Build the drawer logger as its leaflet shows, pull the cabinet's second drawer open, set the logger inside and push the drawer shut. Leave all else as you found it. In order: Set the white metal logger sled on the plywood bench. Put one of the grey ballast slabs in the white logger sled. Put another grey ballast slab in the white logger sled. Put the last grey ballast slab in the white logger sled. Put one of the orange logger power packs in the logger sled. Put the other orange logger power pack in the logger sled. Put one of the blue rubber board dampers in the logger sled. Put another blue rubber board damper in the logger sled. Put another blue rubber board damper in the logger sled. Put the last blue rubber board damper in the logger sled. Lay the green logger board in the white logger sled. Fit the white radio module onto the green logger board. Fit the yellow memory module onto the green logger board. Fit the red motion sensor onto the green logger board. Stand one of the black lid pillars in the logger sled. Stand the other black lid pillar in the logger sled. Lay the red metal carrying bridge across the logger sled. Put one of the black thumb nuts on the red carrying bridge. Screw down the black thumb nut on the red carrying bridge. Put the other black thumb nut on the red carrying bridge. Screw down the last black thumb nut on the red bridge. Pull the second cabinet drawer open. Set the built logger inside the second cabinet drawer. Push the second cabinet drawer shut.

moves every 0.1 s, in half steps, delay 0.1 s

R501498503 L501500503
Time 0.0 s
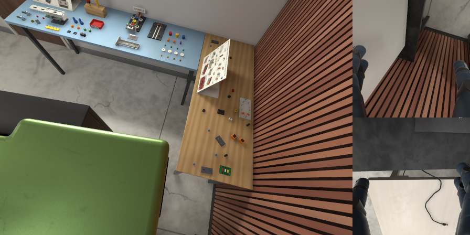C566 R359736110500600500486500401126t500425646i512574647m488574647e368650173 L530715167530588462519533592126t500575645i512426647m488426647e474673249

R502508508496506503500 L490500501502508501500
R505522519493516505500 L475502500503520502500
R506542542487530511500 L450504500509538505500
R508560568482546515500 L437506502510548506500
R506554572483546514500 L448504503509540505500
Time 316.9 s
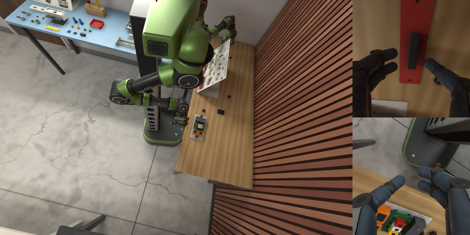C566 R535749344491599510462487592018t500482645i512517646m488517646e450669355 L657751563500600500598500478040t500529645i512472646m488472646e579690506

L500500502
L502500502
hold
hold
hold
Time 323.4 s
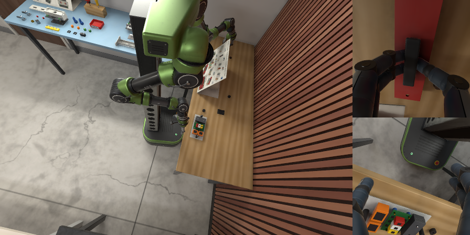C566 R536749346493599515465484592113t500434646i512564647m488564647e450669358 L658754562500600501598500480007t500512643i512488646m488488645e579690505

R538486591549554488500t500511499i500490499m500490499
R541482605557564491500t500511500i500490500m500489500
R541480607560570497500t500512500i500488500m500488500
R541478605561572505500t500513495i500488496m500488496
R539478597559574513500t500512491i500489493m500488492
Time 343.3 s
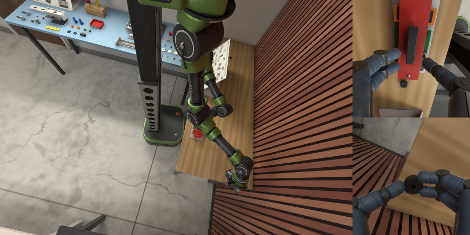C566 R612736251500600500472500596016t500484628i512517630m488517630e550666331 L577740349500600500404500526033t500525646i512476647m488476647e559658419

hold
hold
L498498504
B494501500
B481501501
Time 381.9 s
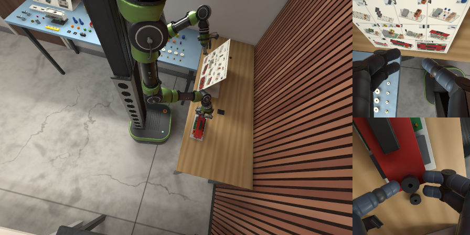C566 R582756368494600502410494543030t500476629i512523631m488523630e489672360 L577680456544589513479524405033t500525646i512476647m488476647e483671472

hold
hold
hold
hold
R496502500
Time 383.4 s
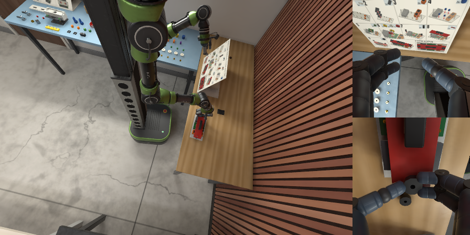C566 R583757368496600502404495526014t500484627i512515629m488515629e488672360 L578680456544589513479524405033t500525646i512476647m488476647e483671472

R496498498500628500500
R498498498498644498500
R496498498498652498500
R496498498496656500500
R494498498498658500500
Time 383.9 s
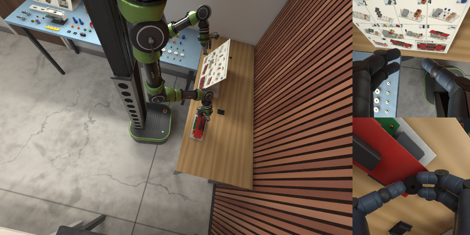C566 R583757368499600506465494594014t500484627i512515629m488515629e498671362 L577680456544589513479524405033t500525646i512476647m488476647e483671472

R494498498498658502500
R494498500498658502500i500491496m500491496
R494496500498656504500
R494496502500656502500t500510495i500492497m500491496
R496496504500656502500
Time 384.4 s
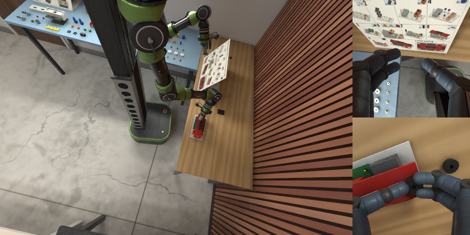C566 R582757368504600504566494575007t500488625i512511628m488512629e512669365 L578680456544589513479524405033t500525646i512476647m488476647e483671472

R496496504500658502500
R496496502502658504500
R498498502502656504500
R498498502502656504500
R500498502502656502500t500510494m500490495
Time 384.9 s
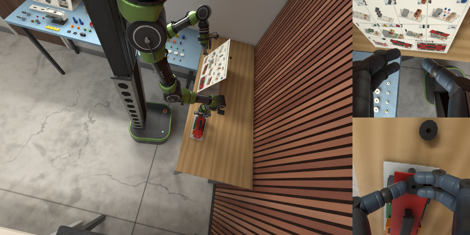C566 R582757369505600499597495476009t500487627i512512630m488514630e516668362 L577680456544589513479524405033t500525646i512476647m488476647e483671472

R500498500502658502500
R500498500502658502500i500492495
R500498500502658500500t500512493m500487494
R498498498502658500500t500513492m500484492
R496496498504652500500i500497497m500482492
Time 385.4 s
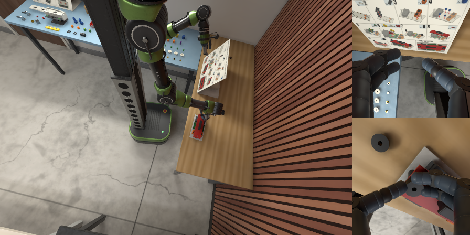C566 R583757369501600495526495403010t500486627i512506628m488520631e506670359 L578680456544589513479524405033t500525646i512476647m488476647e483671472

R494496498504642498500t500512493i500500499m500484492
R494498498504608498500t500504498i500502502m500491497
R492500501502564498500t500497502i500503503m500499500
Rt500495502i500504502m500500499
Rt500494502i500506503m500501499
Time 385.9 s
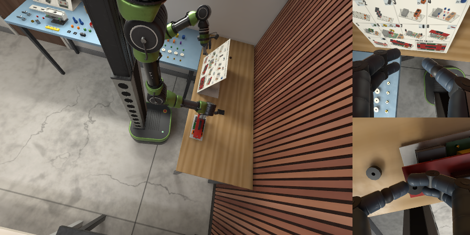C566 R583756369498600497459497409010t500487626i512504626m488523633e496672360 L577680456544589513479524405033t500525646i512476647m488476647e483671472

Rt500494501i500507502m500502498
Rt500492501i500517504m500504498
Rt500494501i500521505 L496498500
Rt500495502i500522507
Ri500521506
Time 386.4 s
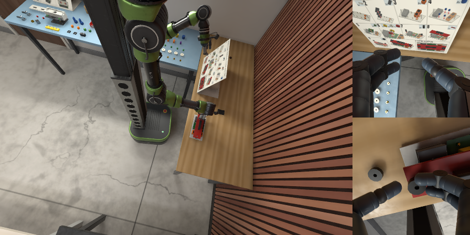C566 R583756369498600497458497409029t500478628i512520628m488527631e495672360 L578680456544589513479524405033t500525646i512476647m488476647e483671472

Ri500511504m500498500
R500498496498478498500i500504502m500496500
R500494496500448498500i500500501m500496500
R500496496500422498500i500498500
R498500498502410500500i500496499
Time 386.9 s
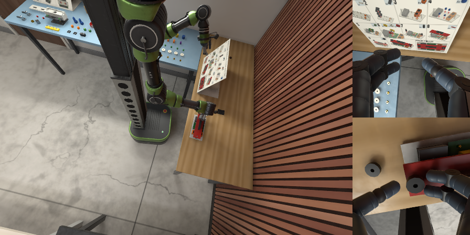C566 R582756369499600496478496402032t500476629i512528632m488524631e498672360 L577680456544589513479524405033t500525646i512476647m488476647e483671472

R498502500502426500500i500496499
R498502500500452500500
R498500500500478500500i500498500
hold
hold
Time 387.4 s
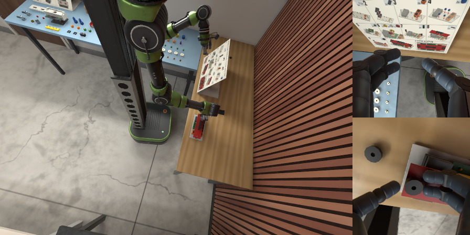C566 R582757369501600496511496401030t500476629i512524631m488523630e503671359 L578680456544589513479524405033t500525646i512476647m488476647e483671472

hold
hold
hold
R500500500
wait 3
R494500498
R490502497t500504500i500496500m500496500
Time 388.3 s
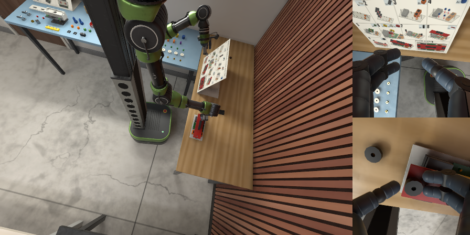C566 R583757369501600496512496401030t500476629i512523631m488523630e503671359 L577680456544589513479524405033t500525646i512476647m488476647e483671472

Rt500512500i500488500m500488500
Rt500504499i500497499m500497500
Rt500508495i500493497m500494497
Rt500511491i500491494m500491494
Rt500511494i500490496m500491496
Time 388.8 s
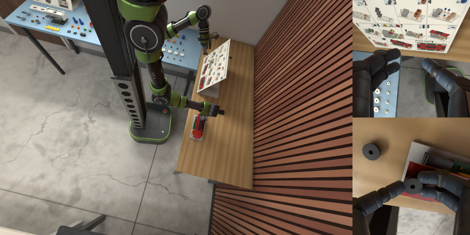C566 R581757369500600496512496401012t500486626i512515629m488515629e502671359 L577680456544589513479524405033t500525646i512476647m488476647e483671472

R498498500500506500500t500506498i500494498m500494498
R498496500500532500500t500507498i500494498m500494498
R500498500500566500500t500509496i500493497m500492497
R500498498500596500500t500511494i500491495m500490495
R498500498500616500500t500513492i500490494m500488494
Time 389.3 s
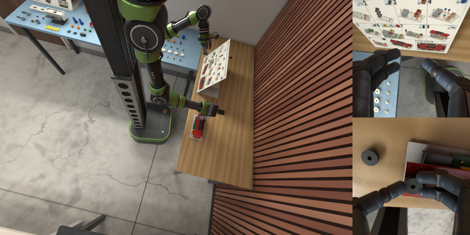C566 R582757368499600496484496401014t500485628i512514630m488517631e498671360 L578680456544589513479524405033t500525646i512476647m488476647e483671472

R496500498500626500500i500491495
R494500498502630498500i500493496m500485493
R494500498502624498500
R496500500502612496500t500510494i500496497m500488494
R500498502502578496500t500501500i500502500m500498499
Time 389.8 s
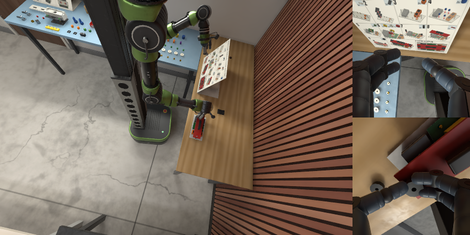C566 R582758368495600498416495446008t500487626i512508628m488517630e488672360 L577680456544589513479524405033t500525646i512476647m488476647e483671472

R500496502500544496500t500496502i500506502m500502501
Rt500495501i500507501m500501500
Rt500493501i500509501m500504500
Rt500493501i500511501m500505500
Rt500494502i500511501m500504500
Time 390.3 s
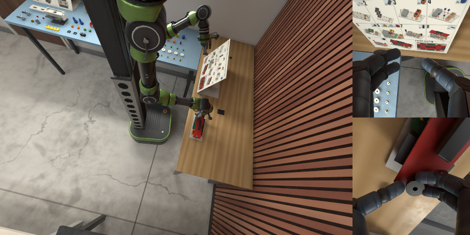C566 R582757368496600499407496463022t500481628i512517630m488522631e486672360 L577680456544589513479524405033t500525646i512476647m488476647e483671472

R498500500i500507501m500501500
Rt500497502i500503501
R498498500t500496501
R498492500t500496502i500499500
R498482500t500496502i500499500
R498474500
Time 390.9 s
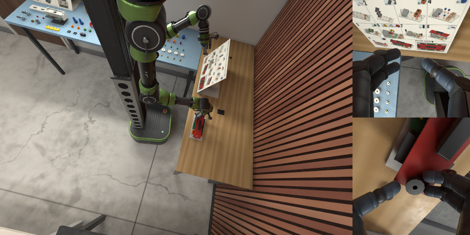C566 R582757368497600499407496463030t500476629i512524631m488524631e486672360 L577680456544589513479524405033t500525646i512476647m488476647e483671472

R498476500t500501500
hold
hold
hold
hold
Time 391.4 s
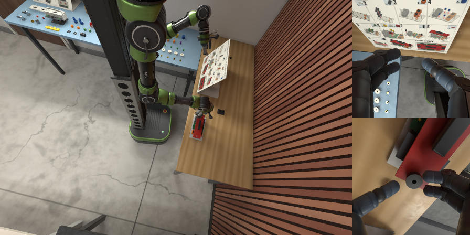C566 R582753368497600499407496463031t500476630i512523631m488524631e485672360 L577680456544589513479524405033t500525646i512476647m488476647e483671472

R498502500500470500500
R496504502500440500500
R494508502500416500500
R494508502502406500500
R494508502502402500500
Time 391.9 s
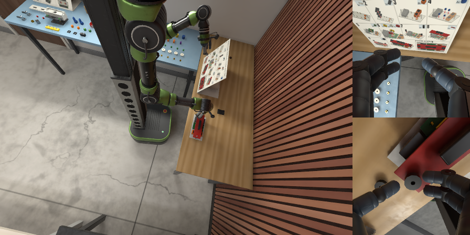C566 R581755368497600497427495431030t500476630i512523631m488524631e488672360 L578680456544589513479524405033t500525646i512476647m488476647e483671472

R494508502502406498500
R494510500502432498500
R496510498t500505499i500496500m500495499
R496508498502484500500t500512499i500489500m500488499
Rt500504498i500498500m500497499
